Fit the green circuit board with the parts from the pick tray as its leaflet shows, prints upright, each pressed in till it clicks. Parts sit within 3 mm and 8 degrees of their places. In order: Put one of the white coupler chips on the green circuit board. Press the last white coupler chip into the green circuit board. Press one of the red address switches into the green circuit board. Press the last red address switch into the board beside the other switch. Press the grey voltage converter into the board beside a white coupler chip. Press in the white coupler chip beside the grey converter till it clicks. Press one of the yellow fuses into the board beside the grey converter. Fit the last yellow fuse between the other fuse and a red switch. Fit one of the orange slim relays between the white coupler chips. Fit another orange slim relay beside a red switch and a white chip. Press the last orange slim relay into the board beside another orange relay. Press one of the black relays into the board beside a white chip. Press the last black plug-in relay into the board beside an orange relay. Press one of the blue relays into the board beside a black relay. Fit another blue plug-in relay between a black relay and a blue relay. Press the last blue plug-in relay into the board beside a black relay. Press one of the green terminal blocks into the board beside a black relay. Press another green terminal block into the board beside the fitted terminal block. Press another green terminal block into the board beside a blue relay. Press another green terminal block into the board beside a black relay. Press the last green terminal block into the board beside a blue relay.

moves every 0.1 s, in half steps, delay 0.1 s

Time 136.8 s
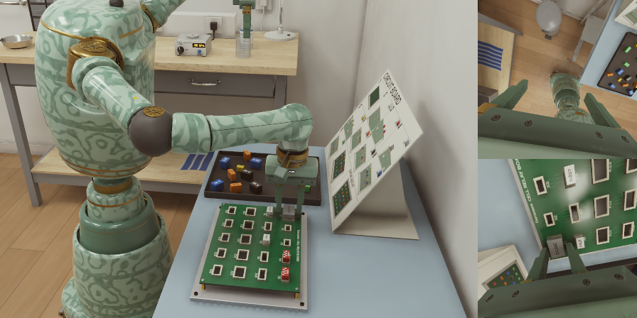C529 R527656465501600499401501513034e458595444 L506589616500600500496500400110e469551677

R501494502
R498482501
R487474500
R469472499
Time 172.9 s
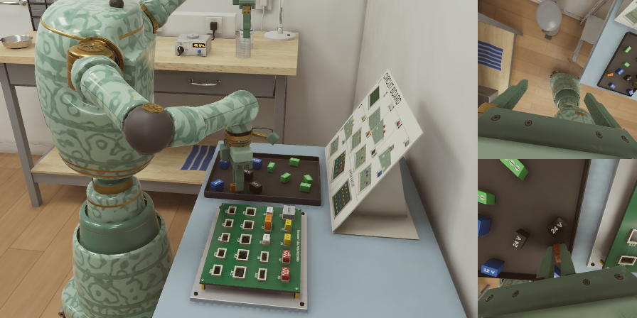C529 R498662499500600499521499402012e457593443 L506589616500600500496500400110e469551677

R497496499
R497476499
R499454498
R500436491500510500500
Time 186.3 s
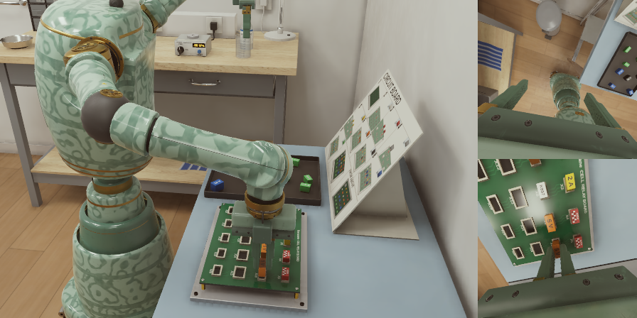C529 R509654414500600499599500487012e441583434 L506589616500600500496500400110e469551677

R497504504
R498504501
R500506500
R500514500
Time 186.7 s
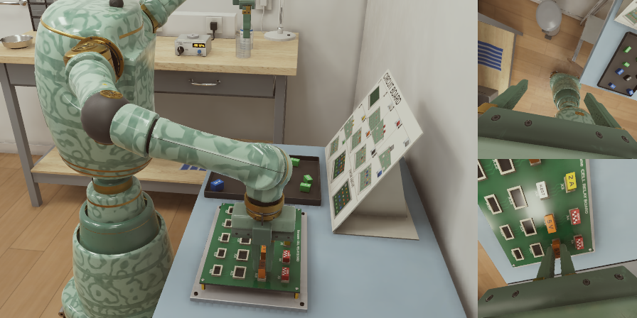C529 R509654414500600499599499487012e441584434 L506589616500600500496500400110e469551677

R500522500
R500524500
hold
R499516498
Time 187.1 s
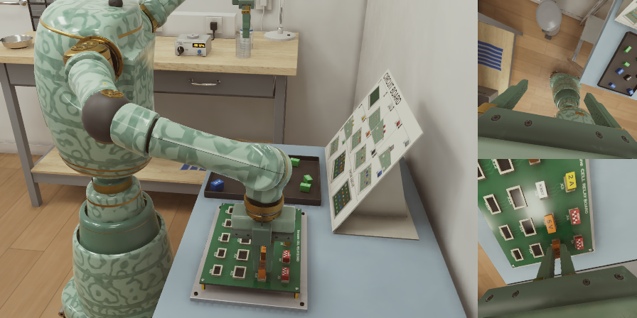C529 R509655414501600498599499487012e442584434 L505589616500600500496500400110e469551677

R499510498
R500504500
R500500500
R500496500
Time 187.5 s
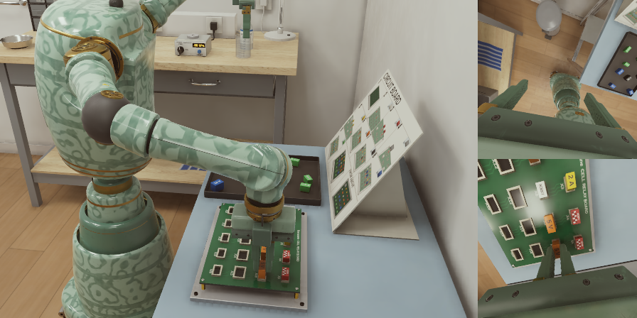C529 R509655414500600499599499487012e441584434 L506589616500600500496500400110e469551677

hold
hold
R500494500
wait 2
R500494500498500501510
R500494500498500501509
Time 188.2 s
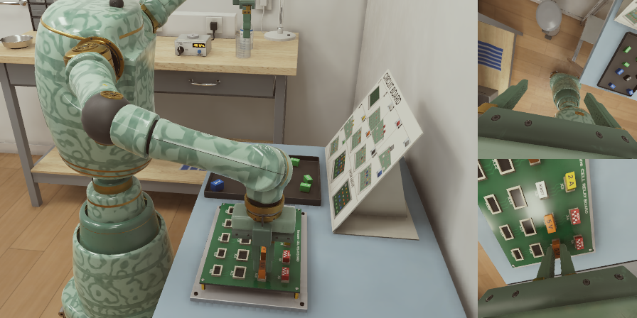C529 R509655414500600499599499487012e441584434 L506589615500600500496500400110e469551677

hold
R498500501
R498494501
R499482503
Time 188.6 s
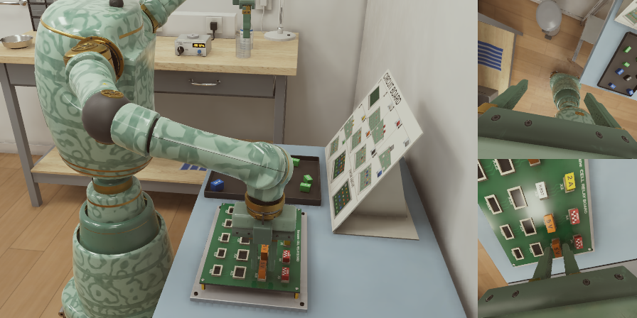C529 R509654414500600498599500487021e441584434 L506589616500600500496500400110e469551677

R499472516500492500500
R496472539500482500500
R498476567500476500511
R499484589500474500500
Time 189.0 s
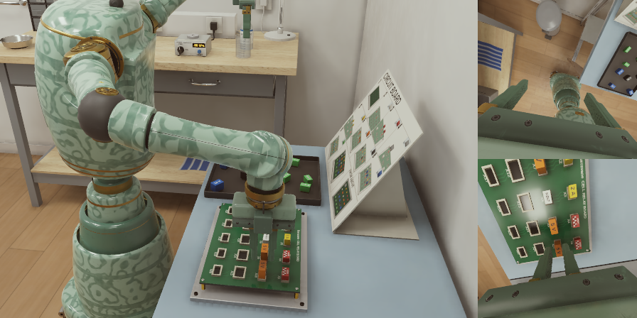C529 R509649418500600498600500493021e439582434 L506589616500600500496500400110e469551677

R498490605501472502500
R499494615501472502500
R499498620501472502500
R499502620501474502500e525488510
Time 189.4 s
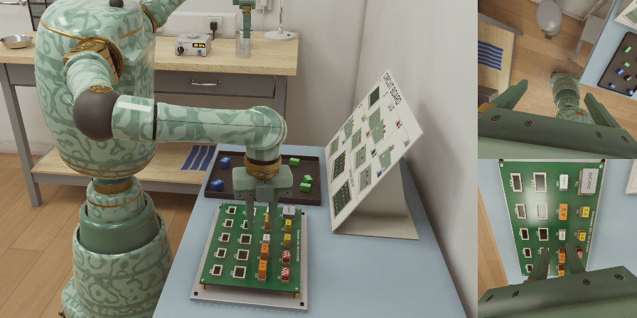C529 R510647440501600498599500514032e439581433 L506589616500600500496500400110e469551677

R499504620501474502500
R499506620502472499500
R500512622503472501500
R500514619501474502500
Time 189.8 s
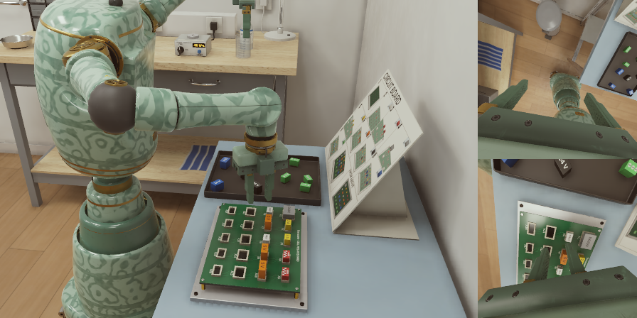C529 R510647465501600498594500533032e445579436 L506589616500600500496500400110e469551677

R500516613500472500500
R499516598502472499500
R497518579503474501500
R498520563501478502500
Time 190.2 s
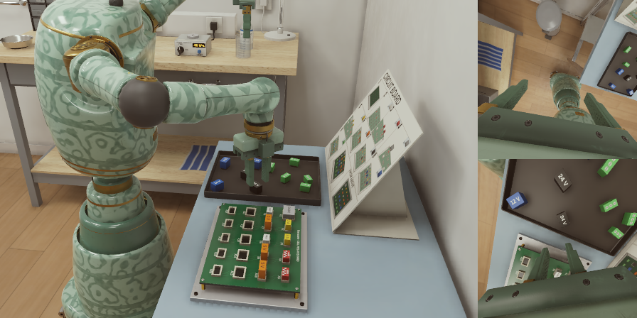C529 R510651489501600498586500552032e457580443 L506589616500600500496500400110e469551677

R501520544500482500500
R500516524502488499500
R498512510
hold
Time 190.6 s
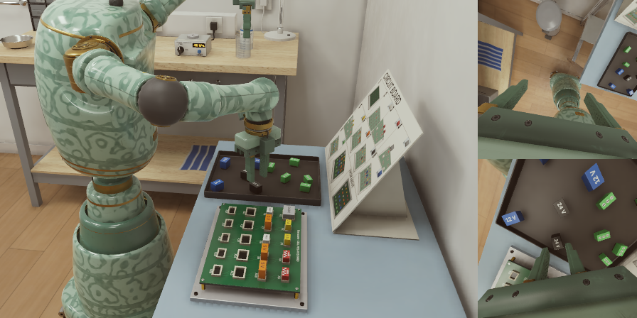C529 R510655499500600499578501563032e464582448 L506589616500600500496500400110e469551677

hold
hold
R498510501500498500500
R496520502500494500500
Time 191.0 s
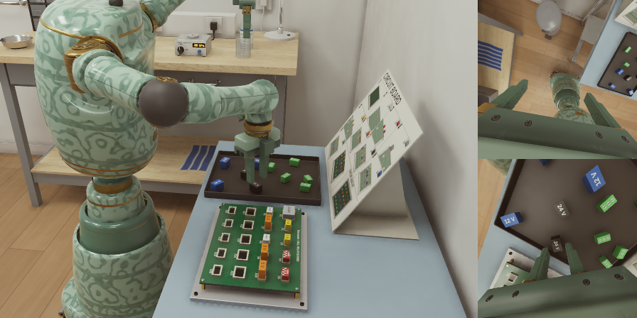C529 R510656499500600499578500563032e464582448 L506589616500600500496500400110e469551677

R498526501
R500524500
R500518500
R498510501
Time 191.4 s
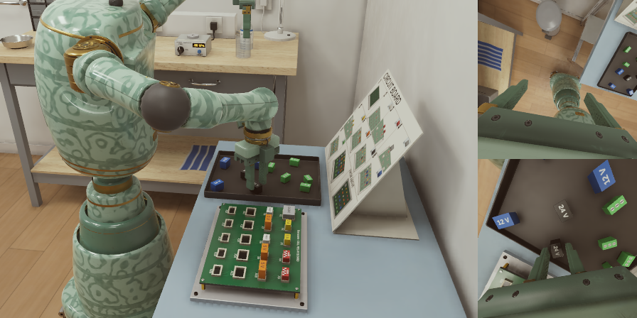C529 R510661499500600499576500565032e464584448 L506589616500600500496500400110e469551677

R497504499
R498500501500500500468
hold
R500498500
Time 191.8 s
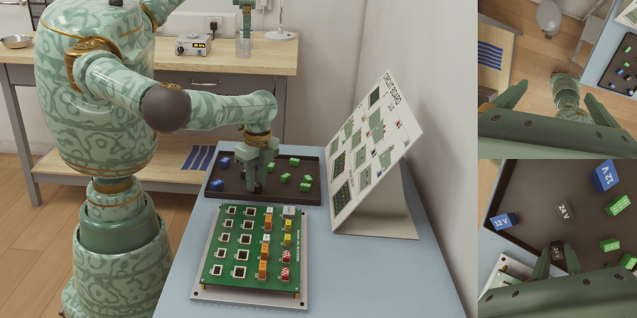C529 R510662499500600499576500565019e464585448 L506589616500600500496500400110e469551677

hold
R499496498
R497480499
R498460496500504500500e496474495
R496448478500522500500
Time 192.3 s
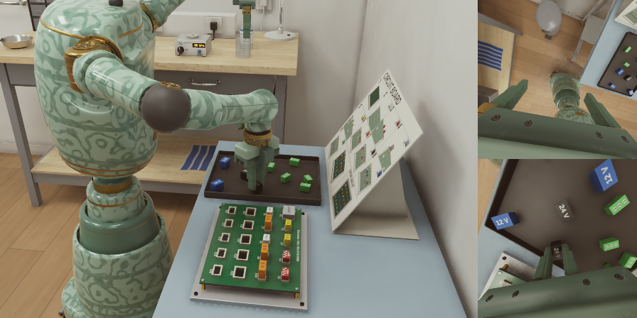C529 R510661499500600499576500565019e464584448 L506589616500600500496500400110e469551677

R493448452500542500500
R488458422500554500500
R485474401500556500500
R486486403500556500500
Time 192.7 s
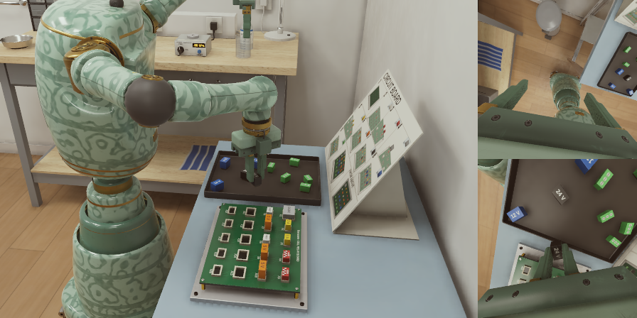C529 R508650489500600499590500543019e456580442 L506589616500600500496500400110e469551677

R488496417498556501500
R491502434498552501500
R493508448497546499500
R495510465499532498500
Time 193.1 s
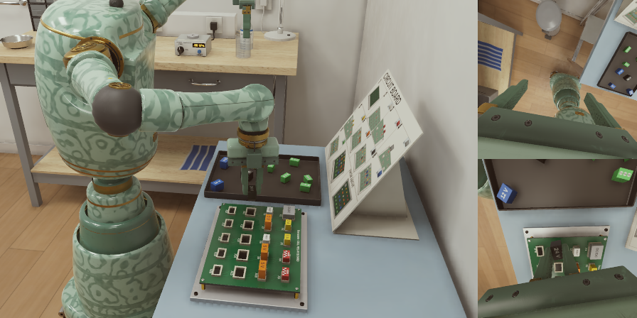C529 R506649471500600499600500503019e445581436 L506589616500600500496500400110e469551677

R496512482500516500500
R499508494500506500500
R499502498
hold
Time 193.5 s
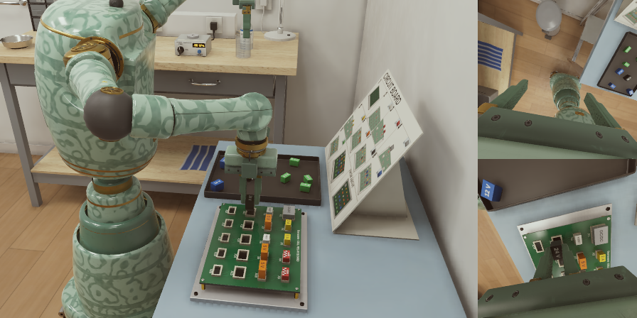C529 R505651466500600499599500487019e442582435 L506589616500600500496500400110e469551677

hold
R501506506
R502512510
R502512504
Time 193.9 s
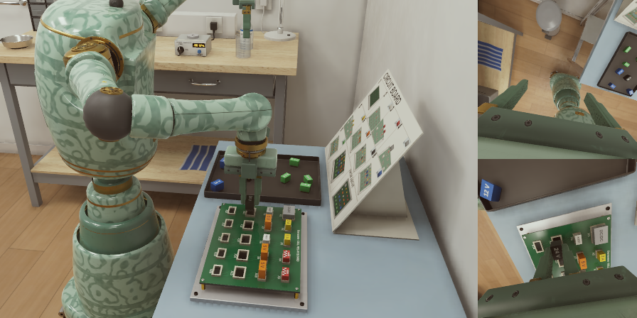C529 R505652466500600499599500487019e442583435 L506589616500600500496500400110e469551677

R499510498
R498508496
R499506498
R500504500
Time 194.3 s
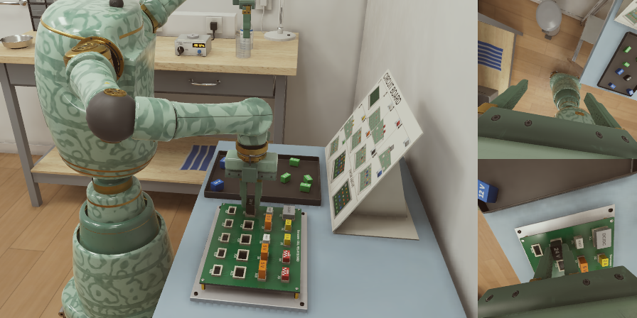C529 R505654467500600499599500487019e443583435 L506589616500600500496500400110e469551677

R498504501
R498504501
R500506500
R500516500
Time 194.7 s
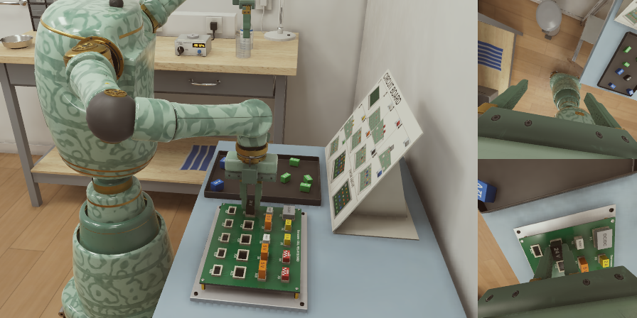C529 R505655467500600499599499487019e443584435 L506589616500600500496500400110e469551677

R500524500
R499526498
R499524498
R499516498
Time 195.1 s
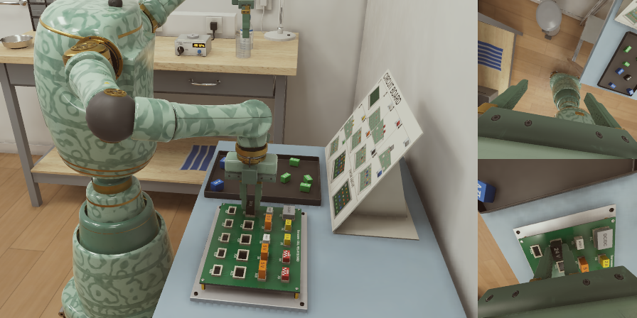C529 R505655467501600499599499487019e443584435 L505589616500600500496500400110e469551677

R498510501
R500504500
R500500500
R500498500
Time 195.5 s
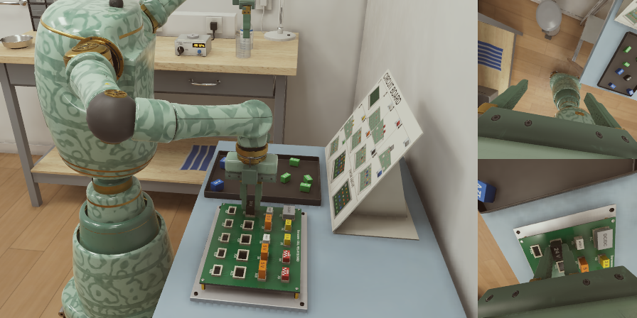C529 R505655467500600499599499487019e443584435 L506589616500600500496500400110e469551677

R500496500
hold
hold
R500496500500500500510
R500496500500500500509
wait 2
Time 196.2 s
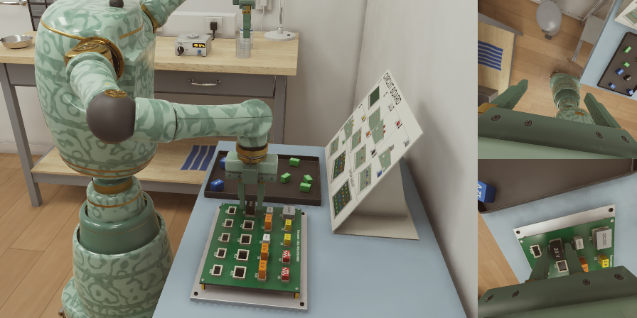C529 R506655467501600499599499487028e443584435 L506589616500600500496500400110e469551677

R498492501
R498476501
R498466514500488500500
R496466539500464500500
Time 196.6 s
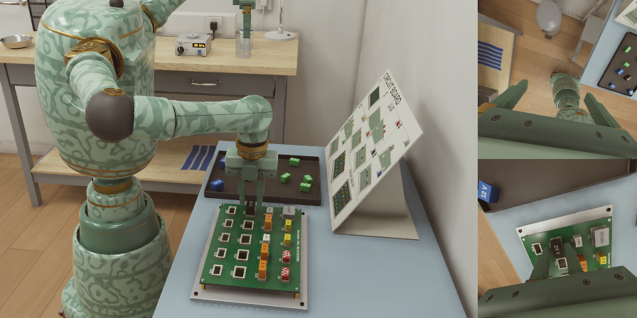C529 R505652467501600499599499488028e443583435 L506589616500600500496500400110e469551677

R497476570499448503504
R497488597499442503500e552484526
R496500614500442500500e563484537
R497508621500444500500
